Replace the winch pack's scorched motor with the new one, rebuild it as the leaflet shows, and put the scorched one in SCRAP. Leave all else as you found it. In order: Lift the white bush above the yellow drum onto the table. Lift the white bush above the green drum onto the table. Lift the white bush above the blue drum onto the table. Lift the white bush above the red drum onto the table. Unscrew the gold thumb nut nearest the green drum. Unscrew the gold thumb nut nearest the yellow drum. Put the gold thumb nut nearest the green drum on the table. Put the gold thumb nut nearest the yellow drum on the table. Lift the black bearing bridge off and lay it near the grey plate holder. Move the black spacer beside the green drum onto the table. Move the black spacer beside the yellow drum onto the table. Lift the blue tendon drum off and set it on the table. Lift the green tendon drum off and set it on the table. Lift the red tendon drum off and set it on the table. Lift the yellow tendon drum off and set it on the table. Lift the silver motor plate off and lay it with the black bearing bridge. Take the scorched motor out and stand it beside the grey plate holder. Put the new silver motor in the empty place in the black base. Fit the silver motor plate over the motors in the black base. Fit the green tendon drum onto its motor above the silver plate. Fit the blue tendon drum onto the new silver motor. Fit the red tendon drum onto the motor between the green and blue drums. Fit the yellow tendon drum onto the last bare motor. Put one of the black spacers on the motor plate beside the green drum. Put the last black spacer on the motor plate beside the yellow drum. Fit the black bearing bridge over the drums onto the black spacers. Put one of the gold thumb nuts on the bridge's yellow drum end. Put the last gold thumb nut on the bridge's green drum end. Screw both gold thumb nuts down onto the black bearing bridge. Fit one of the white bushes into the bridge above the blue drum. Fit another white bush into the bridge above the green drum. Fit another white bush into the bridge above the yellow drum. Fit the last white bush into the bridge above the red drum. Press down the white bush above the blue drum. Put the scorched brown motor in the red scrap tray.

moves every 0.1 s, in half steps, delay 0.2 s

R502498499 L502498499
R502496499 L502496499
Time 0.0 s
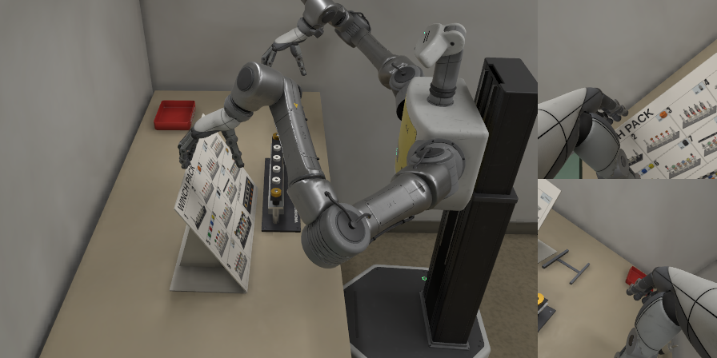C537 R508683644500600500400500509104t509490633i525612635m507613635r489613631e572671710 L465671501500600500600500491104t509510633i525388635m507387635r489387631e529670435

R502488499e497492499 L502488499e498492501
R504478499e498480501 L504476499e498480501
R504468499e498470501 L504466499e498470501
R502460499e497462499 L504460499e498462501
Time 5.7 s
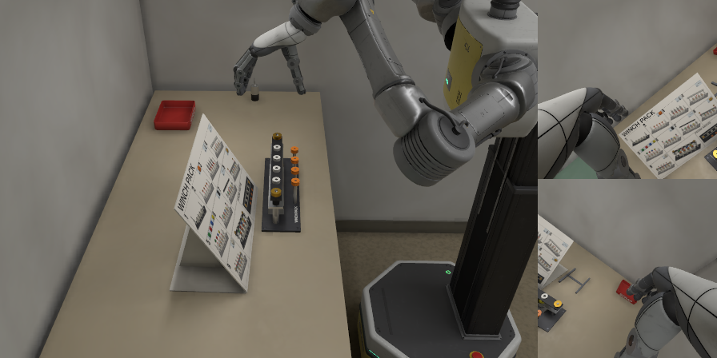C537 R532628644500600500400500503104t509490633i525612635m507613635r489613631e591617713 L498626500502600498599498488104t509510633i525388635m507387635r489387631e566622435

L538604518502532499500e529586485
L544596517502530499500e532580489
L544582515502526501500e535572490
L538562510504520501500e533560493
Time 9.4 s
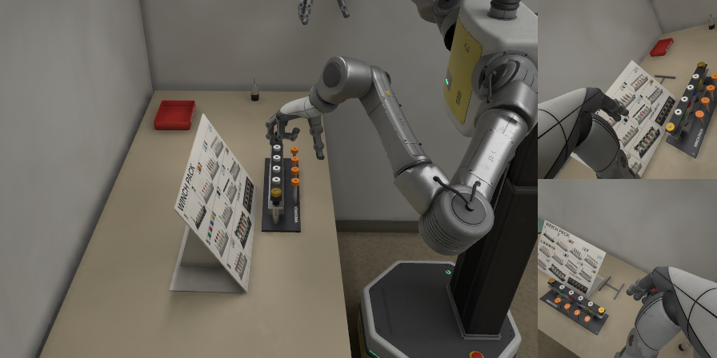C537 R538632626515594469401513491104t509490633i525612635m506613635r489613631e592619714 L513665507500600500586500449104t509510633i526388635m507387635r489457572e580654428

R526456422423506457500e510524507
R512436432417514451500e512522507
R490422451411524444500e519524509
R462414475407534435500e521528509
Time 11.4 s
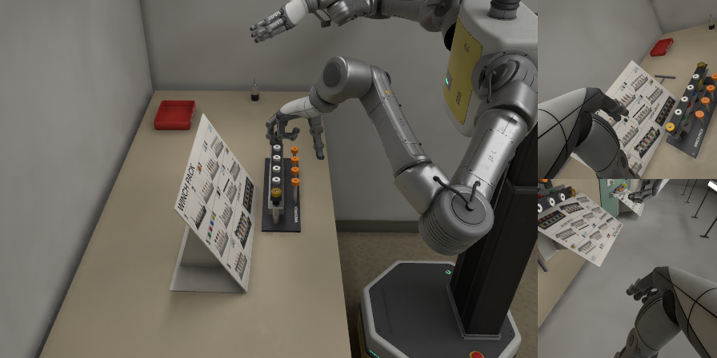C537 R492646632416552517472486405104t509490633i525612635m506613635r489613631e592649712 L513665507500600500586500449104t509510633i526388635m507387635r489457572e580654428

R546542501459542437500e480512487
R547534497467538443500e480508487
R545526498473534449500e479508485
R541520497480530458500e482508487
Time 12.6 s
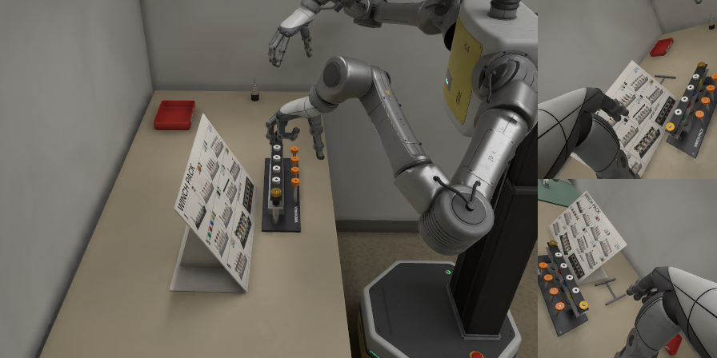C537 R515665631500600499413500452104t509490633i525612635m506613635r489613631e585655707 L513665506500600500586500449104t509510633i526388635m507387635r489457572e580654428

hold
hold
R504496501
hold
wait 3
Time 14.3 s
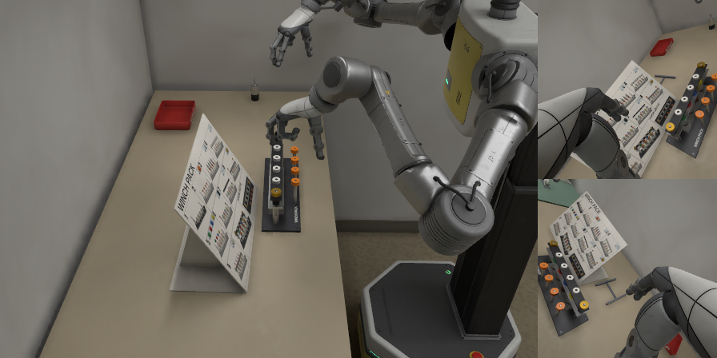C537 R515665632500600500413500451104t509490633i526612635m506613635r490542574e585655707 L513665507500600500586500449104t509510633i526388635m507387635r489457572e580654428

R489544460502510501500t502510500i500490500m500490500 L490544538500490500500t502490500i500509500m500510500
R483558447501514502500t502509500i500490500m500489500 L486560554500486500500t502491499m500511500
R483566438500516500500t501509499i500491499m500489500 L484568561501484502500t501491500m500511500
R484570436500518500500t502509500i500491500m500489500 L485570563501484502500t501491500i500503499m500511500
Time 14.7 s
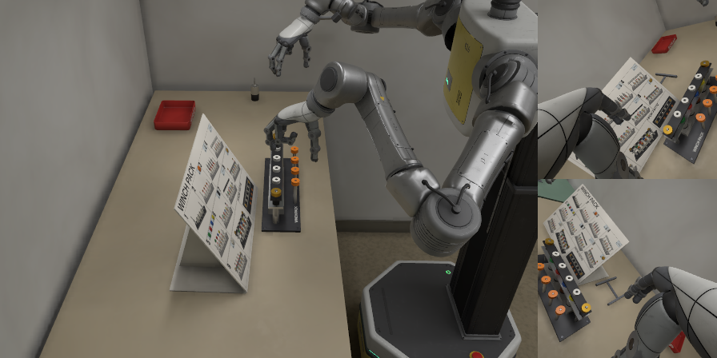C537 R513672625500600500410500457085t510501634i526602636m506604635r489543571e581659704 L511672513501600500589499454085t510499634i525399638m506397635r489457572e577659432

R484568438501518502500t502510500i500490500m500489500 L486568562499484502500t502490500i500507499m500511500
R484568438501516502500t502511500i500489500m500489500 L487568564499484502500t502490500i500510500m500511500
R484570438501516502500t502510500i500489500m500489500 L487570564500482500500t502490500i500510500m500511500
R484572436501516502500t502510500i500489500m500489500 L485570565500484500500t502490500i500510500m500511500
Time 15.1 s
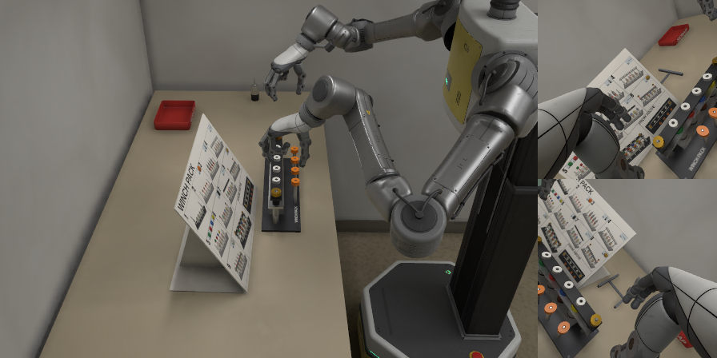C537 R509688611501600500405501469061t512512634i526590636m506590635r489543571e574671692 L507688526500600500594500465064t512488634i526405635m506410635r489457572e570671444

R482570437501516502500t501509500i500490500m500490500 L485570563501484502500t501491500i500511500m500510500
R482570437501518502500t501507500i500495500m500495500 L486568562501484502500t501492500i500511500m500505500
R487560446501514502500t500502500i500496500m500496500 L488558553501486502500t500498500i500507500m500503500
R492546459499510502500t500502500 L491546542501490502500t500498500i500505500
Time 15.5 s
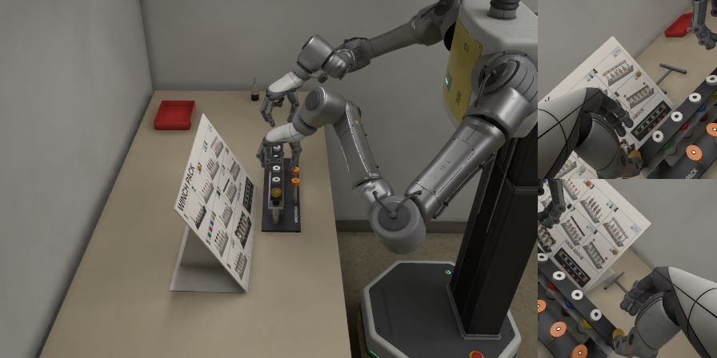C537 R504703598500600501402501481036t514524634i526576636m506576635r489543571e569683678 L503703540501600500597499477040t514476634i526418636m506424635r489457572e565683458

R497526476499506502500t500505499i500495499m500496499r500500499 L497526526501494502500i500502500m500502500r500500499
R500508492t500499500i500499500m501500500r500500501 L501508510t501487497i499507498m500507498r500499498
R502500499500502500500t500500501i500501500r500500501 L502500501t500499500i500502500m501500500r500499500
Lm500498500
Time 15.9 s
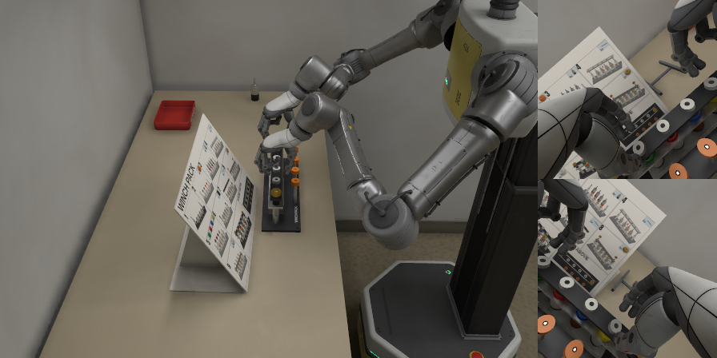C537 R502712590500600500401500488028t515528634i526572635m506573635r489543571e567690668 L501712548500600500599500484032t515474634i526424636m506426635r489457571e564690468

Rt500501500
R500508500501500502500r500500499 L502508499501500502500m500499500
R500520500499498504500t500503500i500499500m499499500 L502522499501500504500i500501500
R502528499498498507500t501505500i500496500m499496500 L502528499500498506500t501497500i500505500m500504500
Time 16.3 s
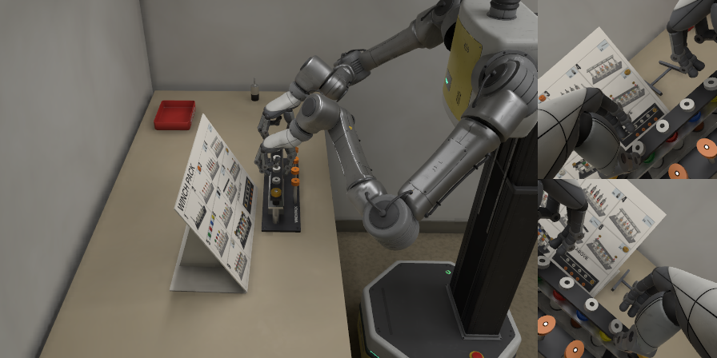C537 R502712590500600500401500489031t515527634i526574635m507574635r489543572e567690667 L501712548500600500599500484031t515472634i526426636m507425635r489456572e564690468

R504528499500500506500i500495500m500495500 L502528501500500506500t501496500i500506500m500504500
R504520499499500504500t501505500i500495500m500495500 L502522501501500504500t501496500i500506500m500504500
R502508499t501504500i500495500m500495500 L502508499t501496500i500506500m500504500
Rt501504500i500495500m500495500 L502502499501500502500i500501500m500504500
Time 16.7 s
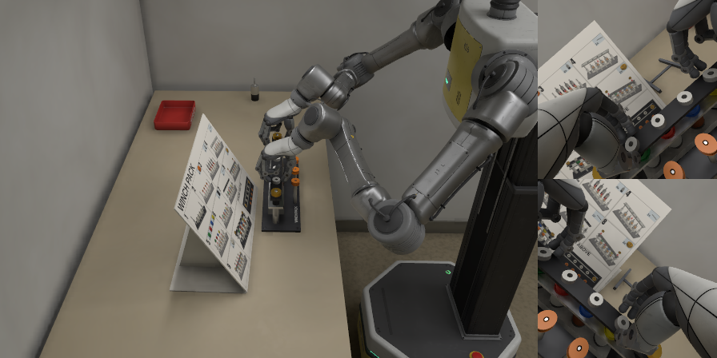C537 R502718590496600500401496488022t515532634i526570635m507570635r489543571e571693668 L501718548496600500599504484024t515470634i526431636m507429635r489456572e567693468

Rt500501499i500499499m500499499 L502502499t501496500m500504500
Rt501509497i499495498m500496497r500500499 Lt499500500i500503499m500499500
Rt502517495i499492497m500492496r500500497 Lt501492498i499507498m500503498r500500498
Rt502521494i498489497m499490496 Lt501485495i499510497m500507497r500500497
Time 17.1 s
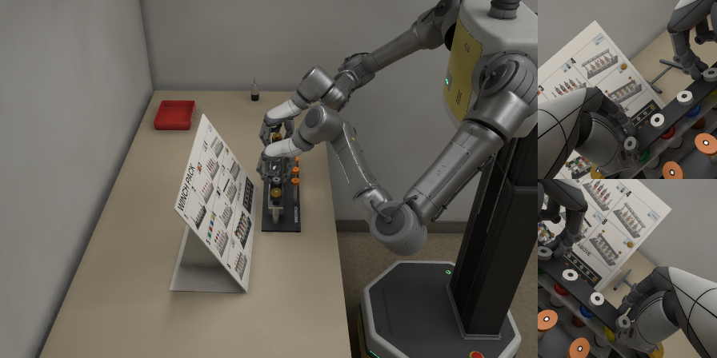C537 R502718590495600499401495488020t516533634i526569636m507569636r489543571e571694668 L501718548495600501599505484020t515468634i526432636m507432636r489456572e568694467

Rt502519494r500500497 Lt502480493i498513496m500509496
Rt502518494r500500497 Lt501482494r500500497
Rt502518494r500500497 Lt501482494r500500497
Rt502518494m500490496r500500497 Lt501482494r500500497
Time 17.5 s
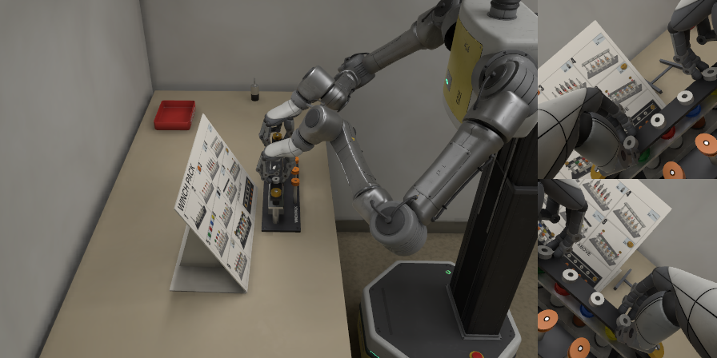C537 R502718590495600499401495488017t516535634i526569636m506569635r489543568e571694668 L501718548495600501599505484018t516466634i526433636m507432635r489456569e568694467

R502494501t502518494r500501497 L504496499t501482494m499509497r500499497
R502486501t502518494r500501497 L504486499t501482494r500499497
R502470499t502518494r500501497 L504470499t501482494r500499497
R502454499t502519494i499490497m500491497r500501498 L504454501t501482494i498512496r500499497e479476500
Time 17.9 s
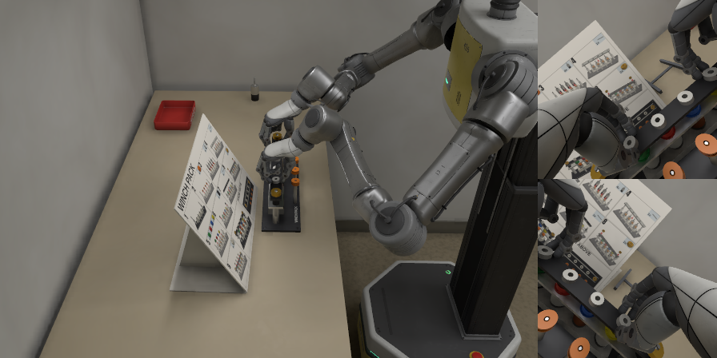C537 R502718590496600499401496488017t516535634i525569636m506569636r489544564e571694668 L501718548495600501599505484017t516466634i526432636m507433634r489455565e568694468

R502466499t501517494r500501498 L502466501t501483495i499509497m500507497r500499497
R500484500t501517494r500501499 L500486500t501483495
R502496499t501517494r500501499 L500496500t501484495
Rt501517494 Lt501484494r500499499
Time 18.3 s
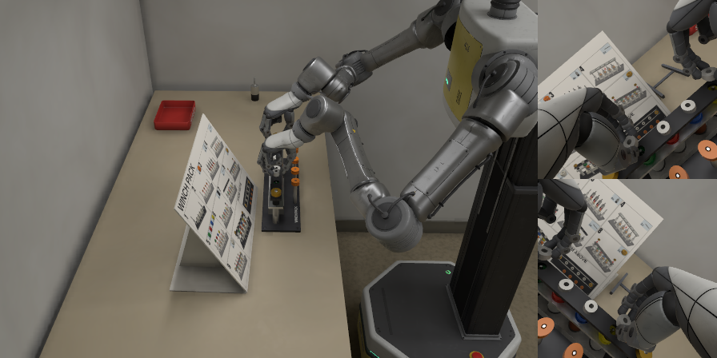C537 R502711590495600499401495488012t516537634i526566635m507566635r489545561e569691668 L501712548495600501599505484012t516464633i526436635m506435634r489454561e566691467

R502498501t501517494 Lt501484494
R498496515501496502500t501517494 L502496485500504500500t501484495
R491496536501490502500t501517494e507480540 L502492464500510500500t501484495m500508497
R482496561501482504500t501517494 L503494437501518502500t501484495
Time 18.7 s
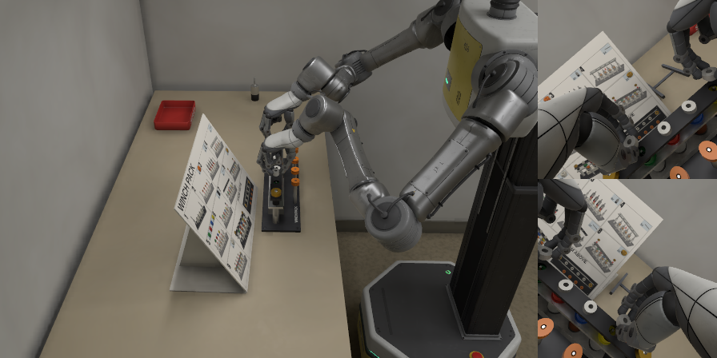C537 R502711590495600499401495487012t516537634i526566635m507566635r489546560e569691668 L501711548495600501599505484012t516464633i527436635m507435634r489453560e565690467

R472496583500474506500t501517494 L503496414503526503500t501483495
R469498594500470508500t501517494 L503500399503528503500t501483494
R470500598500468508500t501517494 L502506398502530501500t501483494
R474524584500474506500t501517494 L500530413502526501500t501483494
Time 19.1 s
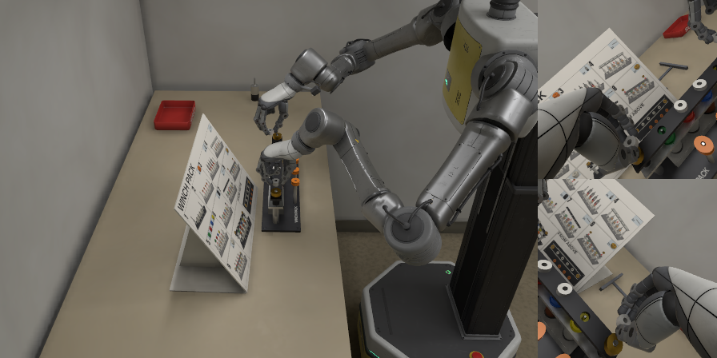C537 R496711605492600499404492472012t516537634i526566635m507566635r489546560e573685681 L501711532494600502595507468012t516464634i527436635m507435634r489453560e572686453

R479554566499480504500t502517494 L500560434502518501500t501484494
R486582546499488504500t502517494m499491496 L500584450502512501500t501484494
R492594529499494504500t502517494 L501592460502508501500t501484494m499508496
R497596518499496502500t502517494 L502592470501506502500t501484494e527522501
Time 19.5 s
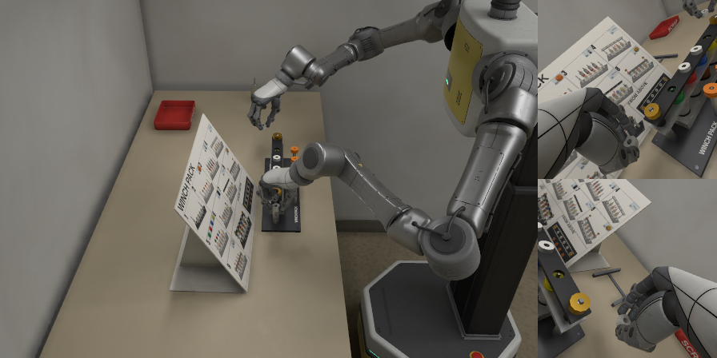C537 R491719621488599498411489455012t516537634i526565635m507566635r489546560e582679694 L501720515493600505588508453012t516464633i527436635m507435634r489453560e586679437

R499592511501496502500t502517494 L503586480501506502500t501484494
R502572506t502517494 L504566491t502484495
R502544501t501515495i498492498m500493497 L503540497t501485495i498507498m500507497
R502520499t501507498i499496499m500497499 L504518499t501493498i499503499m500503499
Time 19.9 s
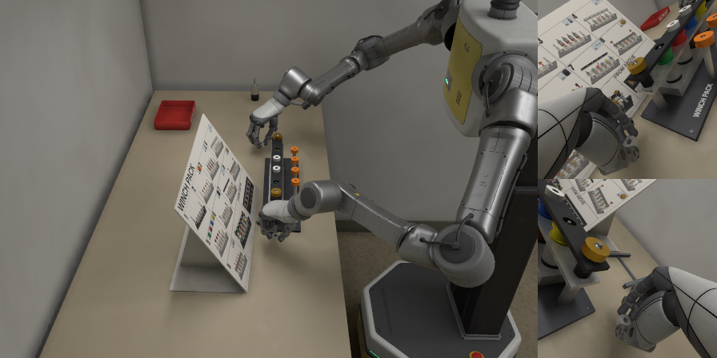C537 R490739625487599498413488452012t516537633i526565635m506565635r489546560e588686692 L501740510493600506585509448012t516464633i527436635m506436634r489453560e592684436

R502506499t500499500i500500499m500501500 L502506501t500500499i501500500m500499500
R502500499i500501500 Lt500501500i500499500
Ri500501500 L502500499
Rt500499500i500501500m500501500 Lt500501500i499499500m500499500
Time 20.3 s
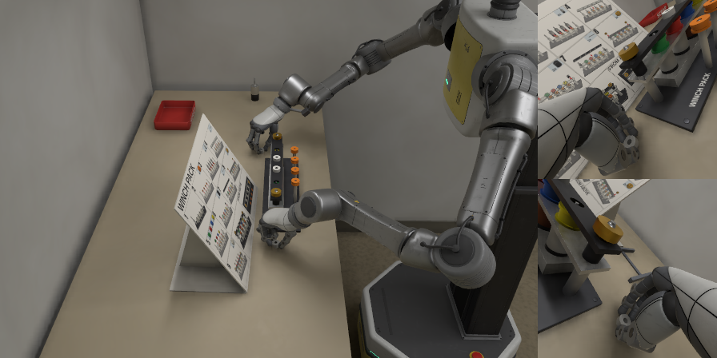C537 R490743625487599498413487452014t516536634i526567635m506567635r489546560e589689690 L501744510493600506585509448014t516465633i527435635m506434634r489453560e594687437

Rt500498500i500501500m500502500 Lt500501500i500498500m500498500
Rt499493500i500506500m500506500r500499502 Lt499506500i500493500m500494500r500501502
Rt498487501i500510500m501511500r500499505 Lt498509501i500487500m500489501r500502505
Rt497484501i500510500r500499506 Lt498511501i499489500r500501505
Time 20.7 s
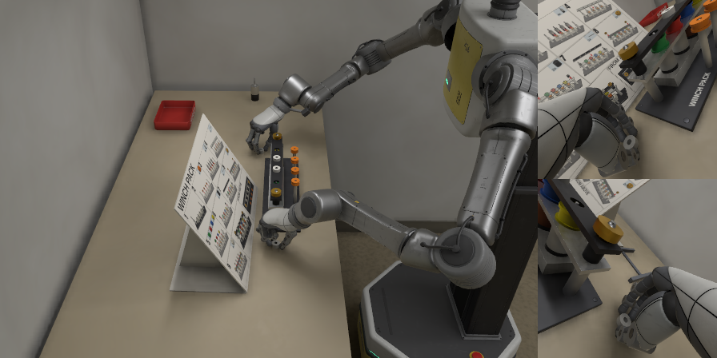C537 R490744625487599498413487452017t516536633i526569635m506569635r489546560e589689690 L501744510493600506585509448018t516467633i527434635m506433634r489453560e594687438

Rt497485500i500505500m501505500r500499506 Lt498511501i499494500r500501506
Rt498487500r500499505 Lt498510500r500501506
R502494501t498490500r500499505 L502494499
R502480501t499494501 L502486499t499506500r500501503
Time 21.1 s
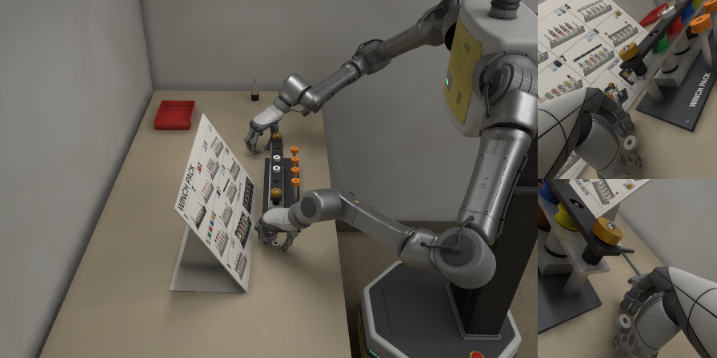C537 R489743625487599498413487452039t514523633i526578635m507579635r489545567e589689690 L501743510493600506585509448038t514476634i526422635m506422635r489455567e594687437

R503454497498500501500t501504501i500496500m500496500 L501476502t500500501
R504432493500502500500e482466516 L503472503t500499500m501500500r500501501
R505414488499504498500t501507500e475460515 L504460507499496498500t501494500i500504500m501504500
R506402484499504498500t501506500 L503446512499492498500t501494500
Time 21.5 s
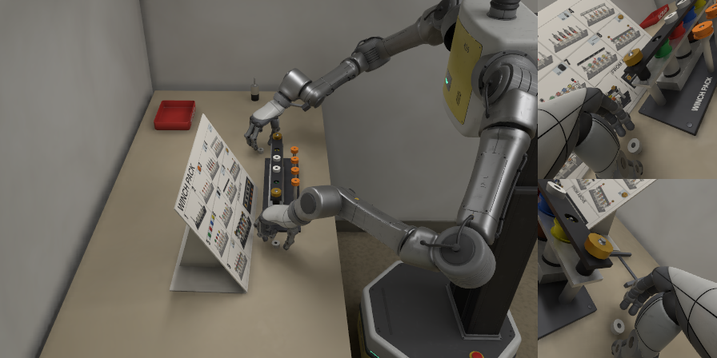C537 R490737624487599497413487452042t513519634i526576635m507576635r489544571e588687692 L501740510493600506585509449044t513482634i526422635m506422635r489456571e593685437

R508404471499506498500t500502500 L503436518498490499500m500503500
R512414455501508496500t500506499i499497499m500497499r500500499 L504432522497490497500t501495500
R518440432500514494500t500502500i499500500m500500501r500499500 L504432522499488496500i500502500m500501500
R522474410500520492500t500505499i500499500m500499500 L504432522499488496500t500499500i500500501m499500500
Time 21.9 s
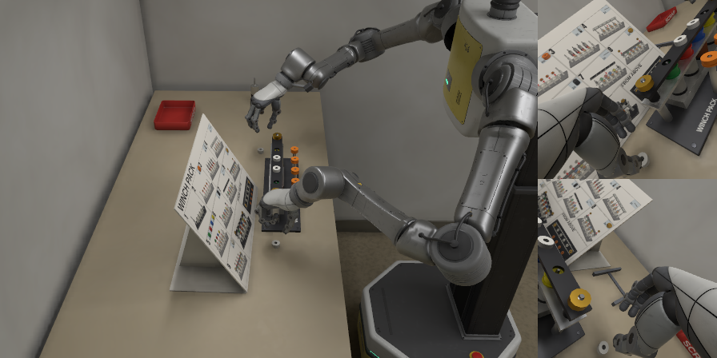C537 R491717619488599498411488456033t514524634i526574635m507574635r489544571e583680694 L501728513494600505588508454034t514476634i526426635m507426635r489457571e591683436

R525494399502522491500t500500501i500502501m500502501r500500501 L505436526497488497500t500499500i500499500m500499500
R527498397502522491500m500501500 L504444530497486497500i500499500m500499500
R527498397500522492500t500499500i500501500e448528407 L505456534496482495500
R527500399500522492500e451522402 L506470536496480493500
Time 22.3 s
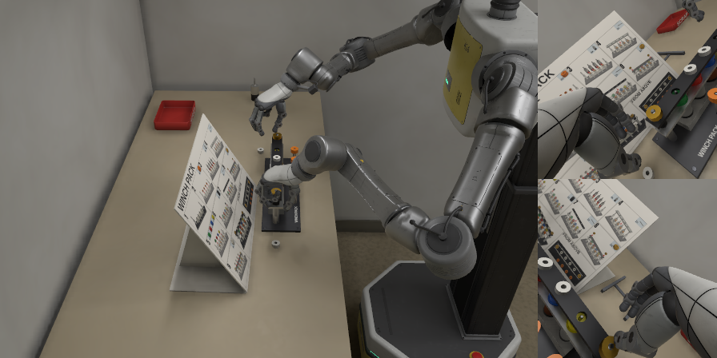C537 R496712600494600499405494470030t515528634i525574635m507574635r489543571e573684682 L502714518496600503593505462032t515474634i526426636m507426635r489457571e584680438

R523500412502520493500e462518409 L507480531496482495500
R520498432503516495500e472512425 L504488522497488497500
R515498458501508498500 L503494512498494499500
L504496505
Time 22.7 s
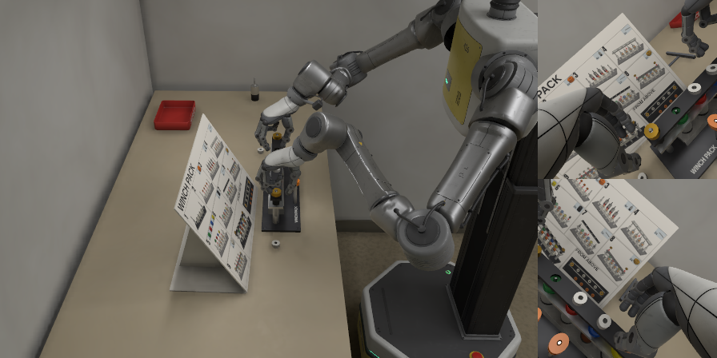C537 R501712580499600500401499486031t515527634i525574635m507575635r489544572e563689662 L503709524500600501597501476032t515473634i526426636m507425635r489457571e576681445

hold
hold
hold
hold
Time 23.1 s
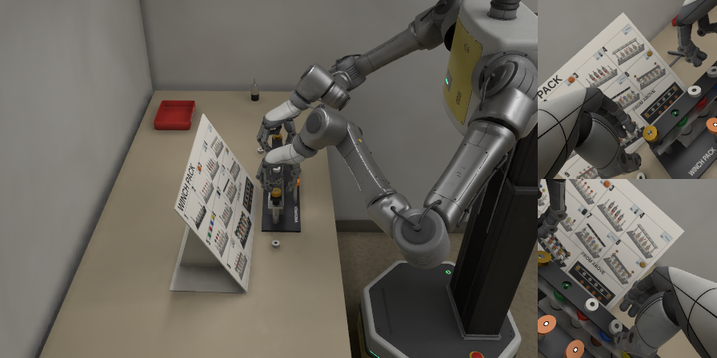C537 R502712576500600501401500488031t515527634i525574635m507575635r489544572e562690656 L503708525500600500597500477032t515473634i526426636m507425635r489457571e574681447

L502500501
L501500504
hold
hold
R502512499499502502500
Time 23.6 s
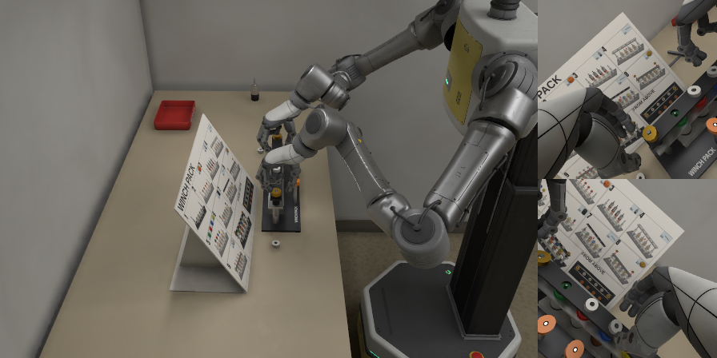C537 R502712576500600501401500488031t515527634i525574635m507575635r489544572e562690656 L503709525500600500597500477032t515473634i526426636m507425635r489457571e574682447

R502526499497502505500t500501500i500499500m500498500
R500530500498500507500t501504500i500495500m500495500
R501528502500500506500m500495500
R502518501i500495500m500495500
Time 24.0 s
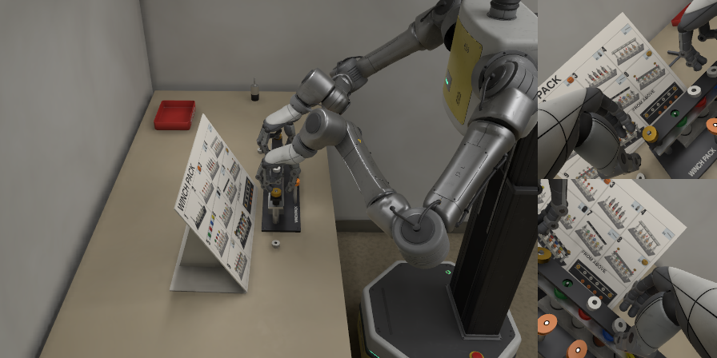C537 R502715576498600499401498489030t515528634i525574635m507574635r489544572e563692656 L503709525500600500597500477032t515473634i526426636m507425635r489457571e574682447

Rt500503501i500495500m500495500
Ri500495500m500495500
R502500501t501504500i500495500m500494500
Rt501507499i500499499m500499499
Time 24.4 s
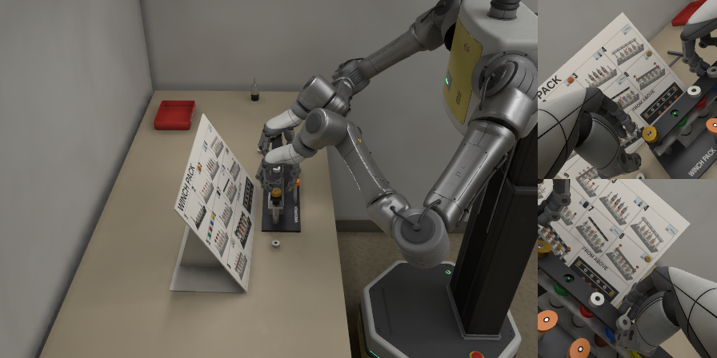C537 R502718576496600500401496489021t515531634i526568636m507568636r489544572e565694656 L503709525500600500597500477032t515473634i526426636m507425635r489457571e574682447

hold
Ri499495499m500495498r500500499
Rt501513496i499491498m499491497r500500497
Rt502520493i498487496m499487495
Rt502522493i498487496m499487495r500500497
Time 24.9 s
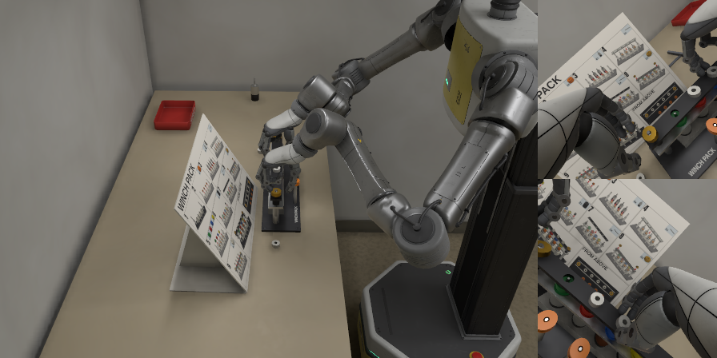C537 R502718576496600500401495489019t516533635i526568636m507569636r489544571e565694656 L503709525500600500597500477032t515473634i526426636m507425635r489457571e574682447

R502500501t502520493r500500497
R502492501t502520493r500500497
R502482501t502520493r500500497
R502466501t502520493r500501497
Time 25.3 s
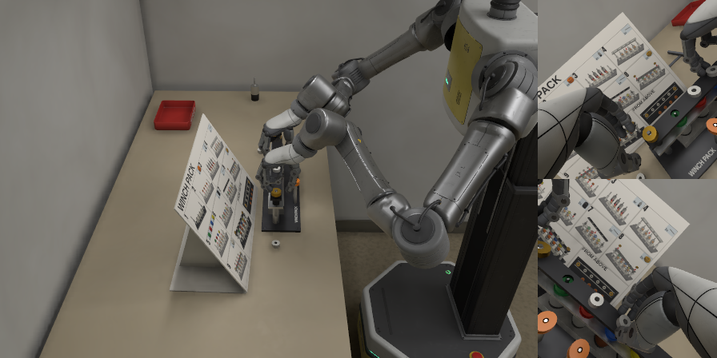C537 R501718576496600500401496489017t516535634i526567636m507568636r489544567e565694656 L503709525500600500597500477032t515473634i526426636m507425635r489457571e574682447

R504456501t502519494r500501497
R504472501t502519494r500501497
R501490502t502519494r500501497
R501498502t502519494
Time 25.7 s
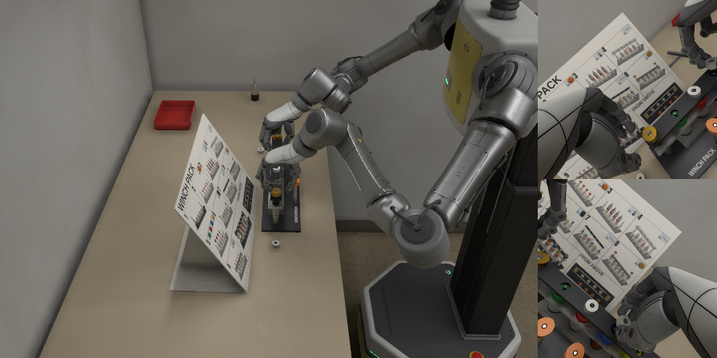C537 R502712576495600499401495489012t516536634i525564635m506565636r489545563e563692656 L503708525500600500597500477032t515473634i526426636m507425635r489457571e574682447

Rt502519494r500501498
R501498504t502519493r500501499
R490494524499498502500t502519493e500488523
R476494546499496502500t502519493
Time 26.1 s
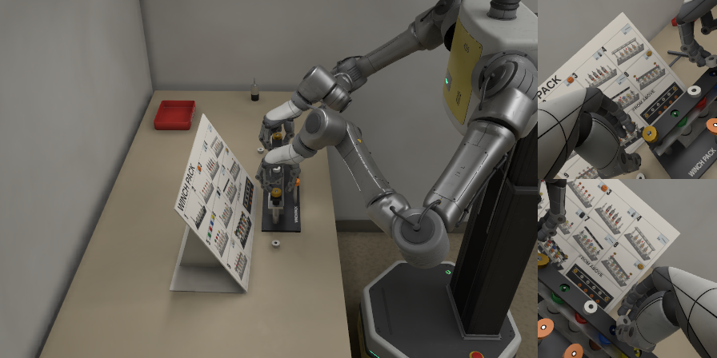C537 R502711576496600500401496489012t516537634i525564635m506565636r489546560e563692656 L503709525500600500597500477032t515473634i526426636m507425635r489457571e574682447

R461496569499494504500t501519493 L502498508
R452498586499492504500t501519493 L502500514
R448498596499490504500t501519493 L501500525500498500500
R450498595499490504500t501519493 L500500535
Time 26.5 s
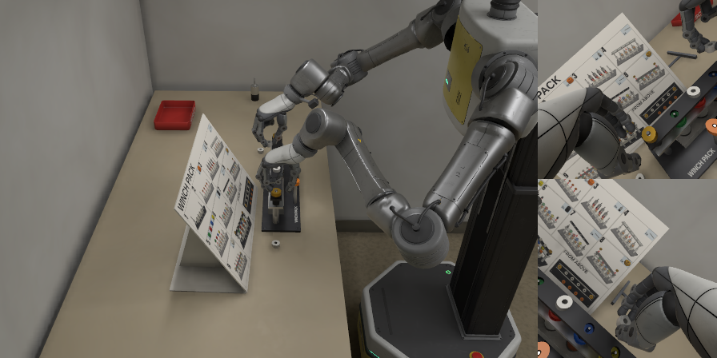C537 R495711587493600499401493485012t516537634i525564635m506565636r489546560e564689664 L503709526500600500597500477032t515473634i526426636m507425635r489457571e574682447

R448500594500492506500t501519493e519468561 L500500544500498500500
R449506591500492506500t501519493 L502502545
R452524586499492504500t501519493 L501502548500498500500
R456544581499494504500t501519493 L501502548500496500500
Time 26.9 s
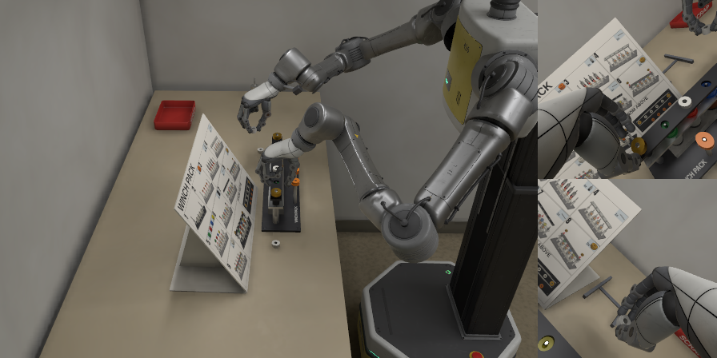C537 R483711607490600499403490478012t516537634i526564635m506565636r489546560e569682678 L503709534500600500598500479032t515473634i526426636m507425635r489457571e570684453

R457556577499494504500t501519493 L501502548e474506541
R459562574500494506500t501519493 L501502548501498502500
R460566572500494506500t501519493 L500502546501498502500
R463566569499494504500t501519493 L500502546500498500500
